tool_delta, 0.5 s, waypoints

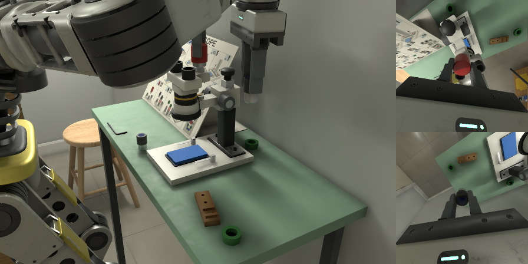R 88 197 581, 0 100 0, -23 0 97, 26. L 1 197 819, 1 100 0, -20 0 -98, 37. Base. Camera 484, 0 44 90, 100 1 0

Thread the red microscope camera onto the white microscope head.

R500500500501499499474 L500502504500500500464 B500500500
